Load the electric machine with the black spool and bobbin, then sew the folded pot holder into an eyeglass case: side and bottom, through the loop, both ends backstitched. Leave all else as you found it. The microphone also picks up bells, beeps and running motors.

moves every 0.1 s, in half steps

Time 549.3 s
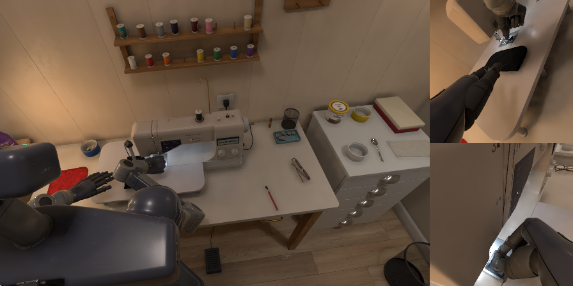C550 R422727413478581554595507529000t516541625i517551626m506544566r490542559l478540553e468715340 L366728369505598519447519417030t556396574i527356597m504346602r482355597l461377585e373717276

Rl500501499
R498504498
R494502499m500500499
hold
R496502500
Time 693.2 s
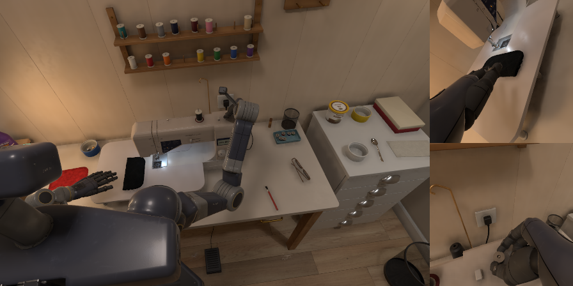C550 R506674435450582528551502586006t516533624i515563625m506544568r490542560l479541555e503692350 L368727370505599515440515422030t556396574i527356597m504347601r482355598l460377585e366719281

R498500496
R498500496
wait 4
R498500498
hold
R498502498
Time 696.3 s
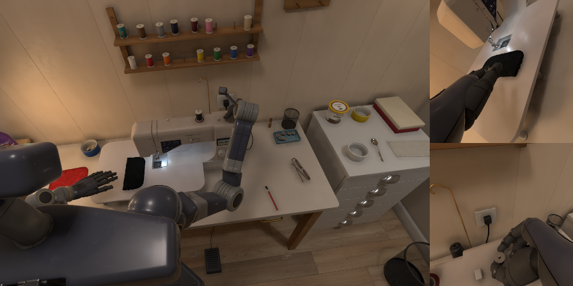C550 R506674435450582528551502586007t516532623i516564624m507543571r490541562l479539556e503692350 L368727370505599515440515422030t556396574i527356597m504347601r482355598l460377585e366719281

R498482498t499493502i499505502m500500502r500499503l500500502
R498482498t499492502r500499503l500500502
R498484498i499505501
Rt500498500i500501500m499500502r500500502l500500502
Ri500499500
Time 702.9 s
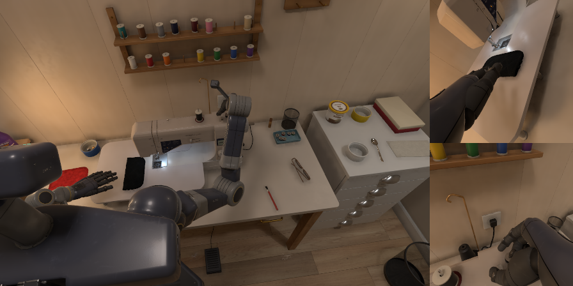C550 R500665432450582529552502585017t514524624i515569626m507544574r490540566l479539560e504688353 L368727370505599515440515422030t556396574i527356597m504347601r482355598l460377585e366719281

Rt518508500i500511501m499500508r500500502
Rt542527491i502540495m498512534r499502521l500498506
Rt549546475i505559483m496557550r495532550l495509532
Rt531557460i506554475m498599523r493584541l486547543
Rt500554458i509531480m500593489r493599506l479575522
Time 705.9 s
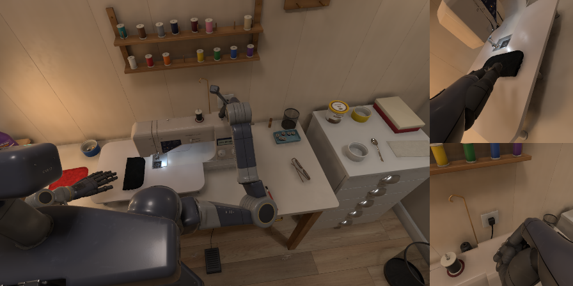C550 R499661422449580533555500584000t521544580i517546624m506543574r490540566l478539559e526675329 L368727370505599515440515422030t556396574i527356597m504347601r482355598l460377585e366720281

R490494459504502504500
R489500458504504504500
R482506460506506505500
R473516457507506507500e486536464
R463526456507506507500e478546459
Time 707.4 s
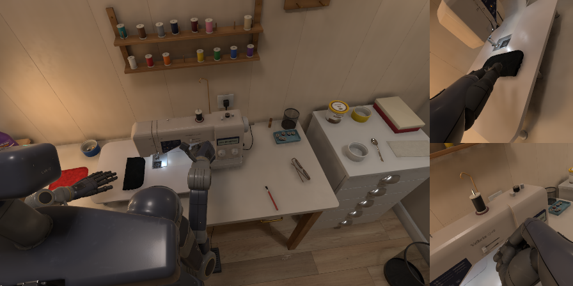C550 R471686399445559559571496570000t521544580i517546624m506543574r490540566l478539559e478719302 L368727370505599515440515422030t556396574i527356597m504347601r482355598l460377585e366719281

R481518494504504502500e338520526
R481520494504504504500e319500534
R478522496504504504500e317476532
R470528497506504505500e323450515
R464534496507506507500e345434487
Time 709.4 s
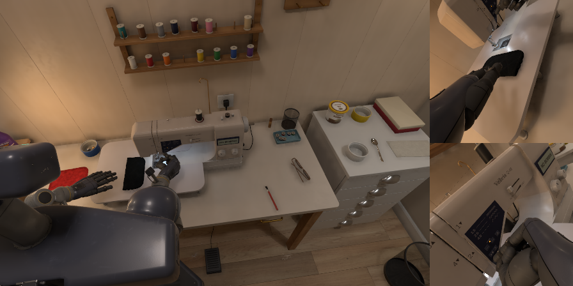C550 R436710409453525585588500548000t521544580i517546624m506543574r490540566l478539559e403689284 L367727370505599515440515422030t556396574i527356597m504347601r482355598l460377585e366719281

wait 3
R502500498
R504500498
R504500498
hold
hold
R502496498
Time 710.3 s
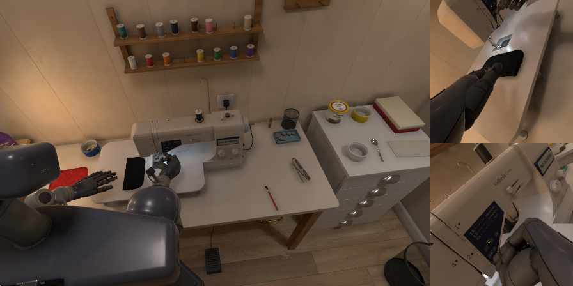C550 R436710409453525585588500548000t521544580i517546624m506543574r490540566l478539559e403690284 L367727370505599515440515422030t556396574i527356597m504347601r482355598l460377585e366719281

R502494498
R502494504
R501496510
R499500512
R499500512
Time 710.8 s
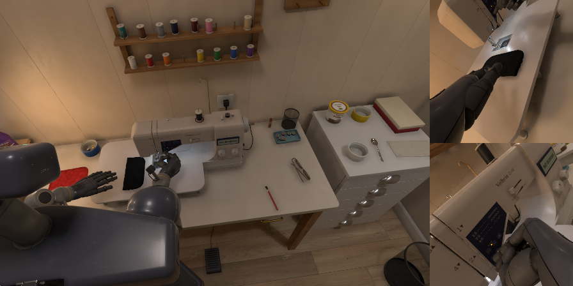C550 R437709411453525585588500548000t521544580i517546624m506543574r490540566l478539559e401689287 L367727370505599515440515422030t556396574i527356597m504347601r482355598l460377585e366719281

hold
Ri500502501
R498500498i500503501
R497500492i499504501
R499500488i499505502
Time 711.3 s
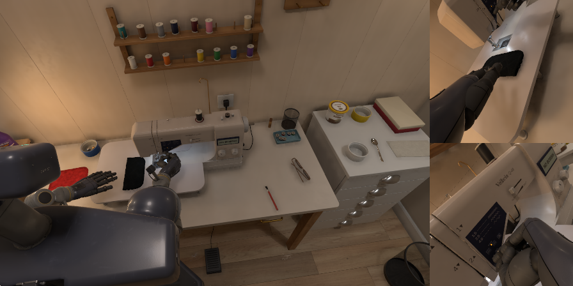C550 R436709411453525585588500548000t521544580i518546624m506543574r490540566l478539559e402689286 L367727370505599515440515422030t556396574i527356597m504347601r482355598l460377585e366719281

R502498486
Ri500500501
R501498494
hold
hold
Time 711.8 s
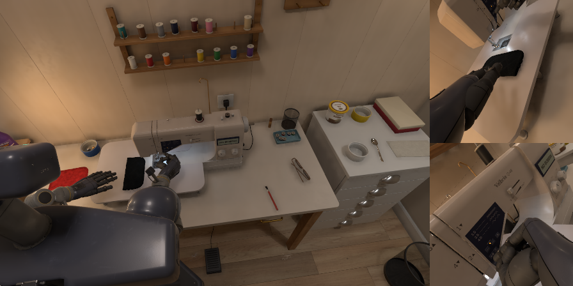C550 R436709409453525585588500548000t521544580i517548624m506543574r490540566l478539559e403689284 L367727370505599515440515422030t556396574i527356597m504347601r482355598l460377585e366719281

R514498485
R525494473498498498500
R530490469496496496500
R529490473494496495500
R533488477494494495500
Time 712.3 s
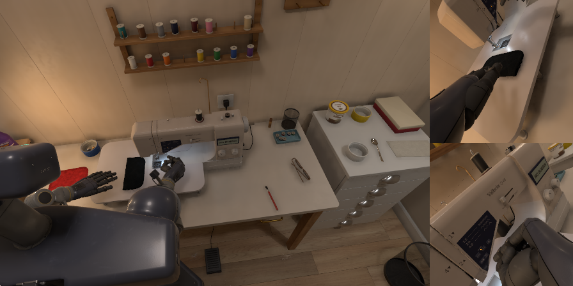C550 R442708404452528583586499550000t521544580i517547624m506543574r490540566l478539559e402687283 L367727369505599515440515422030t556396574i527356597m504347601r482355598l460377585e366719281

R536484482492492495500
R538478486491492493500
R540474486489490491500
R545468489487486489500e519546550
R549462491485486486500e544572553
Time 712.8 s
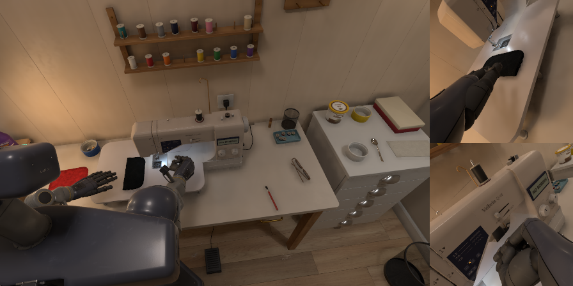C550 R453702400447540575581497558000t521544580i517547624m506543574r490540566l478539559e401692294 L367727370505599515440515422030t556396574i527356597m504347601r482355598l460377585e366719281

R551458494485486486500e581596551
R551456496485486488500e613606553
R541462496489490491500e614584547
R530468497495492493500e601560533
R524470501496494496500e617552517
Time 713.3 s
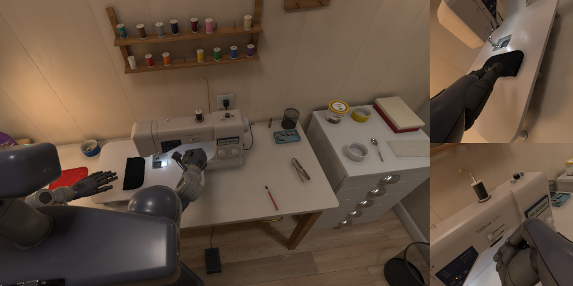C550 R465692399445553564574496567000t521544580i517547624m506543574r490540566l478539559e427715307 L368727370505599515440515422030t556396574i527356597m504347601r482355598l460377585e366719281

R522472500494496495500e656548493
R520474500496496496500
R520478500496494498500e684508470
R520480502496496498500e667488478
R518478504496496498500e629476496
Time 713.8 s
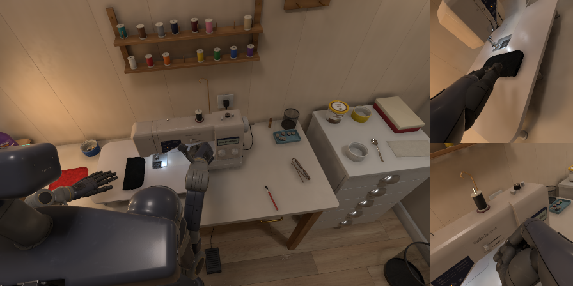C550 R470686399445558560571496570000t521544580i517547624m506543574r490540566l478539559e473720303 L368727370505599515440515422030t556396574i527356597m504347601r482355598l460377585e366719281

R518476504496496498500e595474511
R526466505495494493500e602462527
R539452508491492491500e623442538
R547446513491490491500e620428540
R549452515491490491500
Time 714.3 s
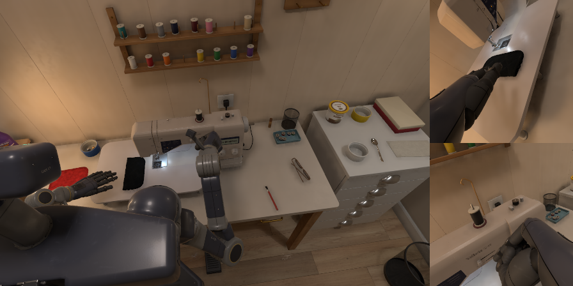C550 R479676402445566551566497575000t521544580i517547624m506543574r490540566l478539559e504707311 L368727370505599515440515422030t556396574i527356597m504347601r482355598l460377585e366719281

R548456519491490491500
R549456526491490491500
R549458532491492491500
R544462537493492491500
R540468539493492493500
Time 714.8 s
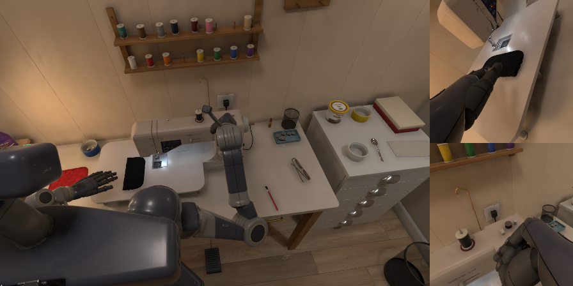C550 R493665410447575540559499581000t521544580i517547624m506543574r490540566l478539559e520689321 L368727370505599515440515422030t556396574i527356597m504347601r482355598l460377585e366719281

R536476538493494493500e525448527
R530484536495494493500
R525492533495494493500
R523502533496498496500
R519510532498498496500
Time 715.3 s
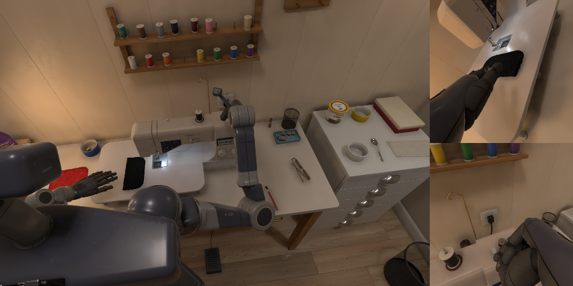C550 R502662421449580532554501584000t521544580i517547624m506543574r490540566l478539559e524678328 L368727370505599515440515422030t556396574i527356597m504347601r482355598l460377585e366719281

R515516530498498496500
R513522528498498498500
R511526527498498498500
R507528529
R504518521
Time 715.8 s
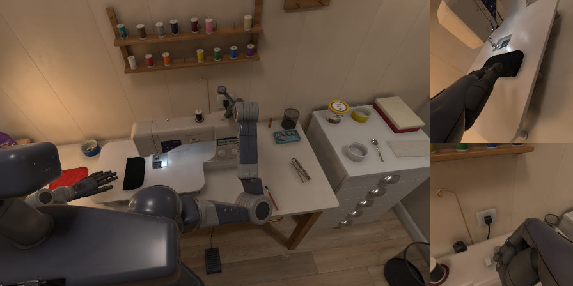C550 R505669429450581529552502585000t521544580i517547624m506543574r490540566l478539559e523679333 L368727370505599515440515422030t556396574i527356597m504347601r482355598l460377585e366719281

hold
R498498498500500498500
hold
R498498498500500500500
R498498498
hold
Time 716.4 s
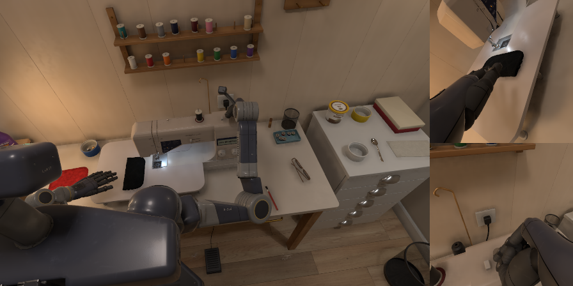C550 R506670430450582529552502585000t521544580i517547624m506543574r490540566l478539559e523679333 L368727370505599515440515422030t556396574i527356597m504347601r482355598l460377585e366719281

R496504496
R496508496
R496508496
R496508498
R496510498e501502494
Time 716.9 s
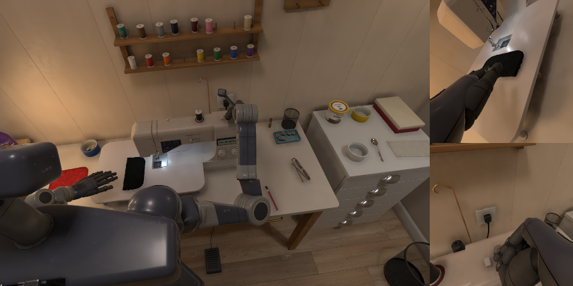C550 R505672430450582529552502585000t521544580i517547624m506543574r490540566l478539559e522681332 L368727370505599515440515422030t556396574i527356597m504347601r482355598l460377585e366719281

R496510498
R496508496
R496506496
hold
R498500498
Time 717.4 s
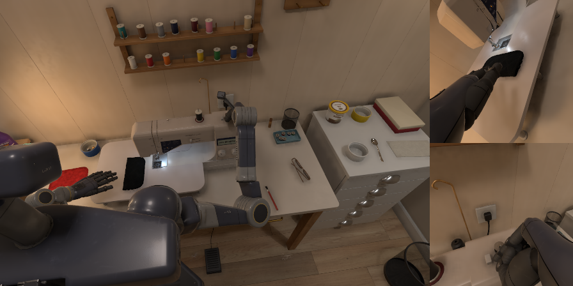C550 R505675430450582529552502585000t521544580i517547624m506543574r490540566l478539559e522682331 L368727370505599515440515422030t556396574i527356597m504347601r482355598l460377585e366719281

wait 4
R496496498
R494496497
hold
hold
hold
R496498498
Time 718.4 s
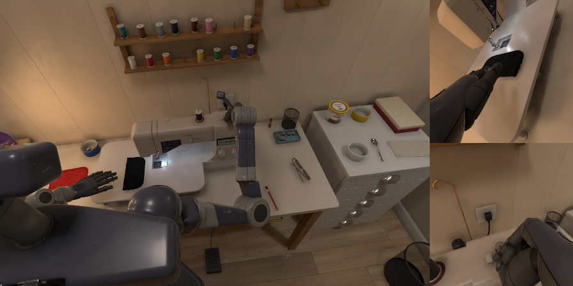C550 R504674430450582529552502585000t521544580i517547624m506543574r490540566l478539559e522682331 L368727370505599515440515422030t556396574i527356597m504347601r482355598l460377585e366719281

R494500495
R491500495
R490498497
R490498497
R490498497
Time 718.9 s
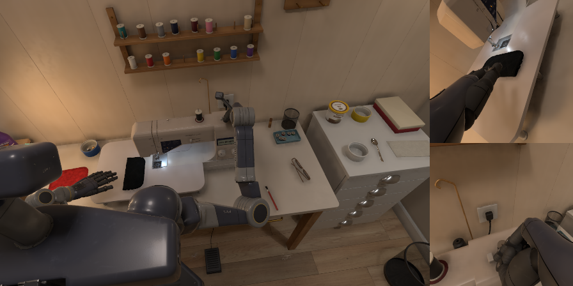C550 R503675429450582529552502585000t521544580i517548624m506543574r490540566l478539559e522682331 L368727370505599515440515422030t556396574i527356597m504347601r482355598l460377585e366719281

R488498497
R488498497
R490498497
R492498499
R492498499
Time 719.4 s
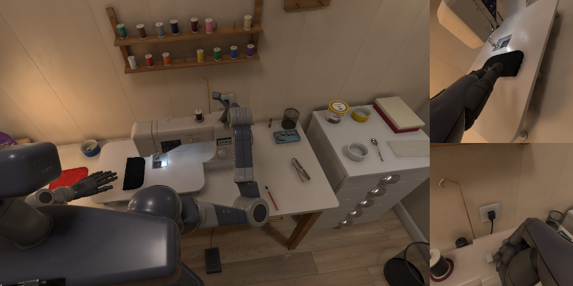C550 R501675429450582529552502585000t521544580i517547624m506543574r490540566l478539559e521683331 L368727370505599515440515422030t556396574i527356597m504347601r482355598l460377585e366719281

R492498497
R490498497
R490498497
R490498497
hold
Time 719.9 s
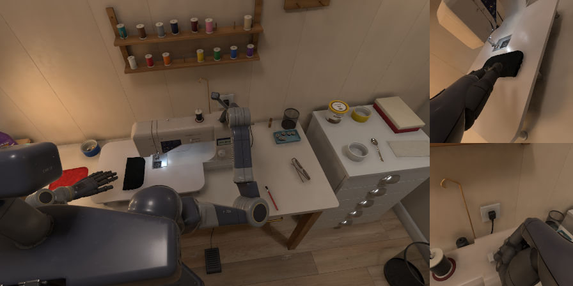C550 R500675429450582529553501585000t521544580i517549625m506543574r490540566l478539559e521683332 L368727370505599515440515422030t556396574i527356597m504347601r482355598l460377585e366719281

hold
R492490499
R494484497
R494478497i500498499
R496480500
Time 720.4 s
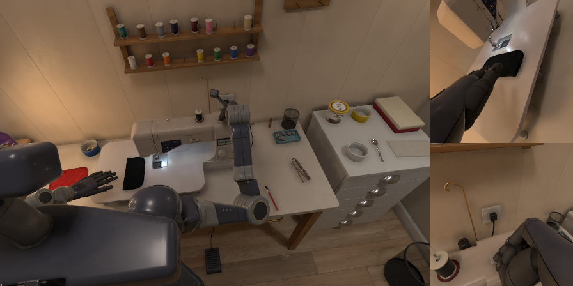C550 R499671429450582529552501585000t521544580i518546624m506543574r490540566l478539559e522681333 L368727370505599515440515422030t556396574i527356597m504347601r482355598l460377585e366719281

R500488500i500501500
Ri500502501
Ri500502501
hold
R499494494i499502500
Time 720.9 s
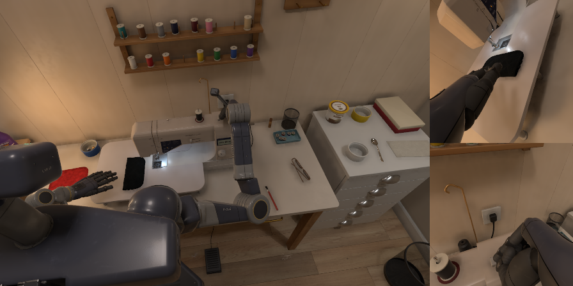C550 R499671429450582529552502585000t521544580i518547624m506543574r490540566l478539559e522680333 L368727370505599515440515422030t556396574i527356597m504347601r482355598l460377585e366719281

R498484484500502500500
R497472472500504500500
R494468465500504500500i500502501e513484487
R490470465500504500500i500502501
R488474466500504500500
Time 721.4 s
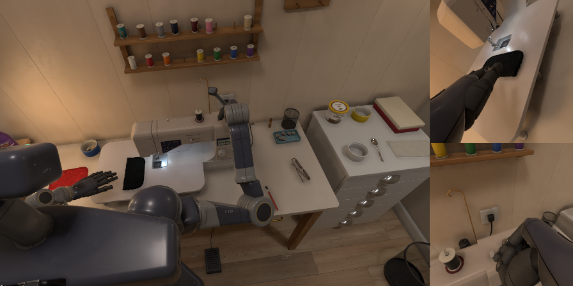C550 R499664423451582531555501584000t521544580i518547624m506543574r490540566l478539559e524678331 L368727370505599515440515422030t556396574i527356597m504347601r482355598l460377585e366719281

R488478466500504500500
R487488468500506500500
R483498468500510500500
R478506463500512500500
R472512461500514500500
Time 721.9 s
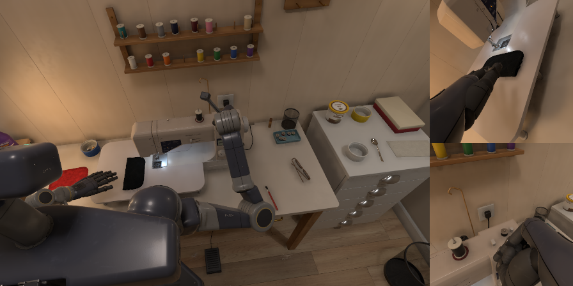C550 R495663414454581535561501579000t521544580i518547624m506543574r490540566l478539559e525679327 L368727370505599515440515422030t556396574i527356597m504347601r482355598l460377585e366719281

R462520460498516500500
R454528461498516500500e493516487
R450534462500518500500e491520491
R448538464500518500500e488522499
R445540470500518500500
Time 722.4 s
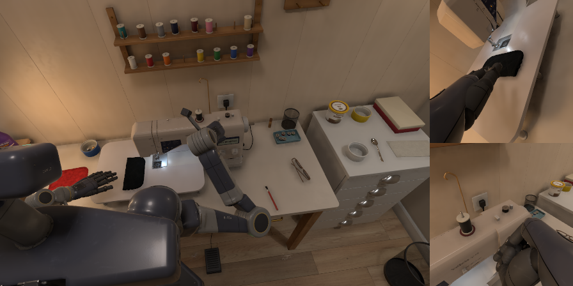C550 R482672403461581543575501566000t521544580i518548624m506543574r490540566l478539559e522685324 L368727370505599515440515422030t556396574i527356597m504347601r482355598l460377585e366719281

R446542478500520500500
R446544482504518502500
R447548484509516505500
R449552484511516507500e467544490
R449554486511516507500e465542486
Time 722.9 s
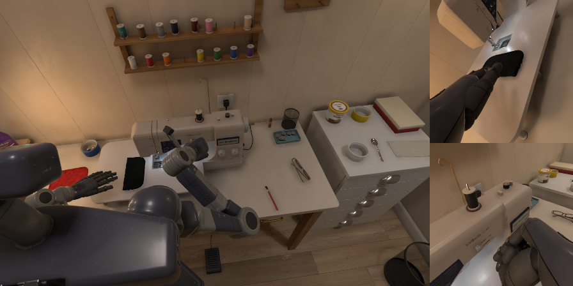C550 R468686399466576554585501552000t521544580i518548624m506543574r490540566l478539559e515695326 L368727370505599515440515422030t556396574i527356597m504347601r482355598l460377585e366719281

R449556490511516505500e460544483
R449558492511516505500e460542483
R448554494511514507500e465536490
R450550494511514507500e468530496
R456542495511514505500e470522501
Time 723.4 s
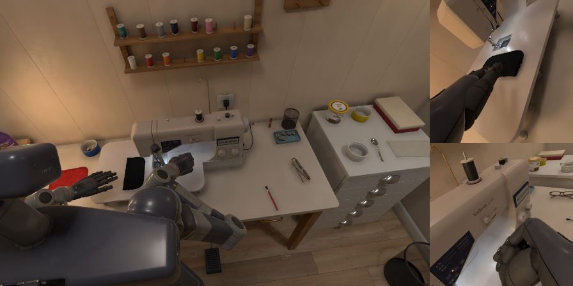C550 R454700398470568567592502540000t521544580i518548624m506543574r490540566l478539559e504705322 L368727370505599515440515422030t556396574i527356597m504347601r482355598l460377585e366719281

R460532496513512506500e478516500
R466524498517504508500e499502492
R470520501521496508500
R473518503523492509500
R475518503521492508500
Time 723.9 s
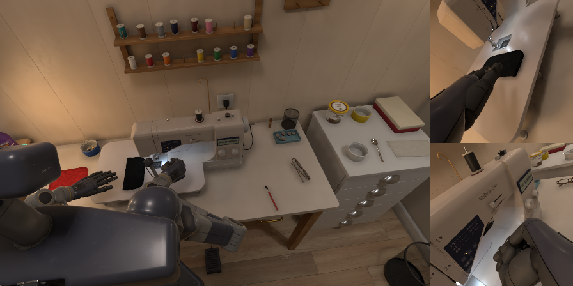C550 R446706399466553577592502539000t521544580i518548624m506543574r490540566l478539559e505705321 L368727370505599515440515422030t556396574i527356597m504347601r482355598l460377585e366719281

R477516506519494508500
R479510508519494508500
R479508508519494508500
R481506510517494508500
R482504516515494506500
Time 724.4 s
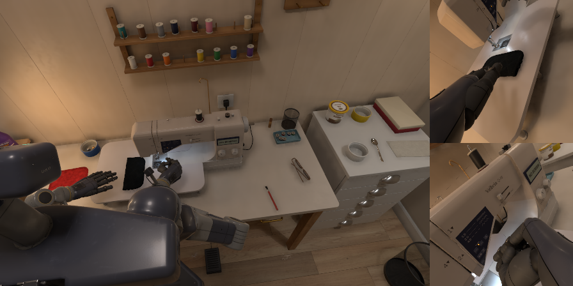C550 R439709402457534584589501545000t521544580i518548624m506543574r490540566l478539559e507703321 L368727370505599515440515422030t556396574i527356597m504347601r482355598l460377585e366719281

R483504522513496506500
R483502530513496506500
R482502532513496506500
R490502519
hold
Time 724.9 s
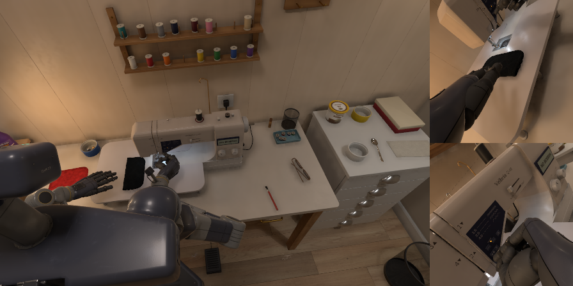C550 R435709409453524585588501548000t521544580i518548624m506543574r490540566l478539559e505705322 L368727370505599515440515422030t556396574i527356597m504347601r482355598l460377585e366719281

R500498498
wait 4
R500498500
hold
hold
hold
R502500496
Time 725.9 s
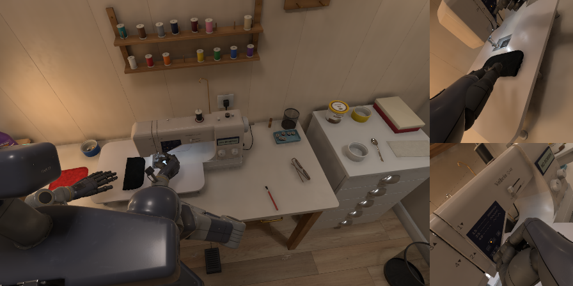C550 R436709410453524585588501548000t521544580i518548624m506543574r490540566l478539559e505705323 L368727370505599515440515422030t556396574i527356597m504347601r482355598l460377585e366719281

hold
R502500500
R501500506
R499500512
R499500512e487512492
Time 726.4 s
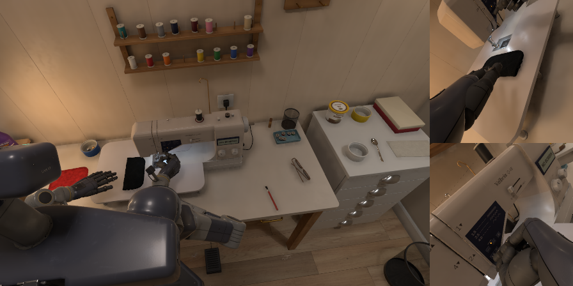C550 R436709411453524585588501548000t521544580i518548624m506543574r490540566l478539559e504705323 L368727370505599515440515422030t556396574i527356597m504347601r482355598l460377585e366719281

Re489510489
R498498502i499503501
R498498498i499504501e497504494
R499498492e498506486
R500498486i499504501
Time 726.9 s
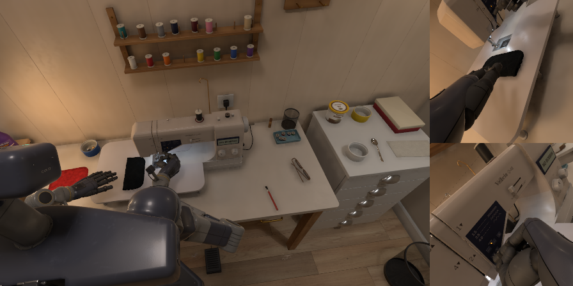C550 R436709411453524585588501548000t521544580i518546624m506543574r490540566l478539559e503707320 L368727370505599515440515422030t556396574i527356597m504347601r482355598l460377585e366719281

R500498484i499503501
R499498488i500502501
hold
hold
hold
R506496499
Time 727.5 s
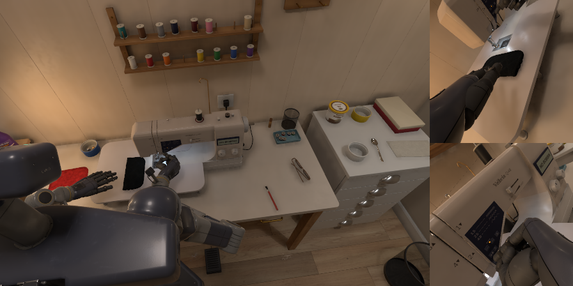C550 R436709409453524585588501548000t521544580i518548625m506543574r490540566l478539559e504706319 L368727370505599515440515422030t556396574i527356597m504347601r482355598l460377585e366719281

R514492500
R520490500
R522488500
R522488502502500500500
R522488504
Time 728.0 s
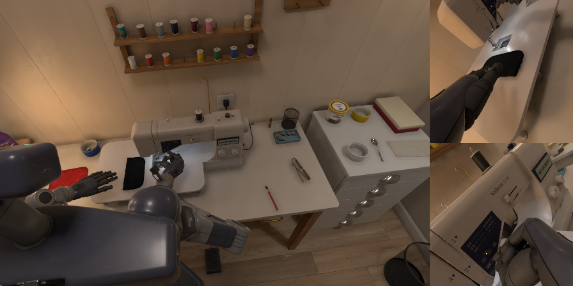C550 R441707410453524585588501548000t521544580i518548625m506543574r490540566l478539559e508703318 L368727370505599515440515422030t556396574i527356597m504347601r482355598l460377585e366719281

R520490502
R516492502500500498500
R508494499
hold
hold
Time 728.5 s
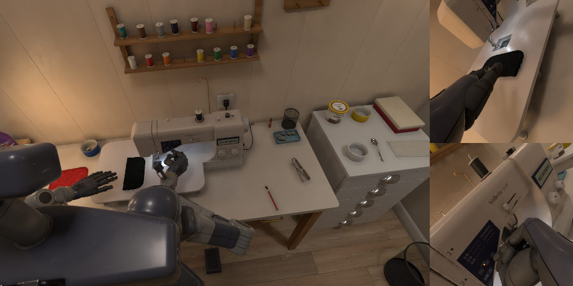C550 R445705410454524585588500548000t521544580i518548625m506543574r490540566l478539559e511701317 L368727370505599515440515422030t556396574i527356597m504347601r482355598l460377585e366719281

hold
R497500506
R497500512
R497498512e490510499
R499498510e487512492
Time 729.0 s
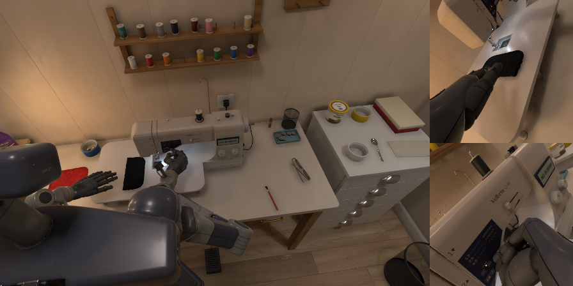C550 R445705412454524585588500548000t521544580i518545624m506543574r490540566l478539559e509702317 L368727370505599515440515422030t556396574i527356597m504347601r482355598l460377585e366719281

R499498508i499502501e491508495
Ri499504501e494504497
R498498500
R499498494i499504501e496506485
R501498488t500501500i499504501e498506484
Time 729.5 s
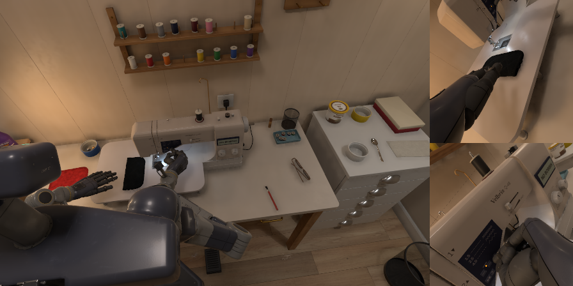C550 R445705412454524585588500548000t521543580i518544623m506543574r490540566l478539559e508703315 L368727370505599515440515422030t556396574i527356597m504347601r482355598l460377585e366719281

R500498486i499505502
R499498490i499503501
R501498494
hold
hold
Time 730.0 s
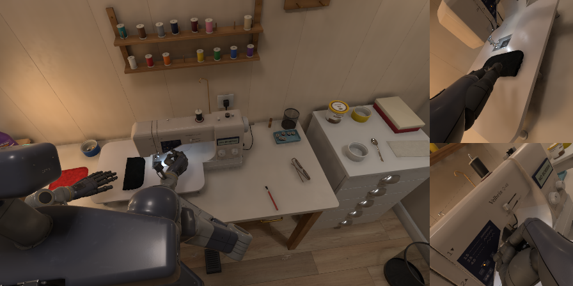C550 R445705411454524585588500548000t521544580i517547624m506543574r490540566l478539559e509703314 L368727370505599515440515422030t556396574i527356597m504347601r482355598l460377585e366719281

R493502489494502497500
R490506481488504497500
R486508478487504494500
R486508480485504494500
R486510480483504494500
